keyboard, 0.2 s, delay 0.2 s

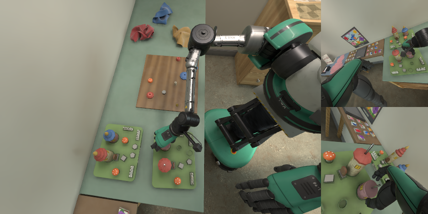R -4 707 106, -2 100 2, -89 -1 -46, 60, tips 15 9 124, 24 84 126, 6 84 126, -10 40 64, -22 40 58. L 247 436 -28, 0 100 0, 92 0 39, 96, tips 15 12 123, 21 -106 124, 4 -106 125, -13 -107 122, -28 -104 102. Base. Camera 797, -3 92 39, 100 3 0

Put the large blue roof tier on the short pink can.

R> a2 r12 w38 q2 z4 little 1 -1 1
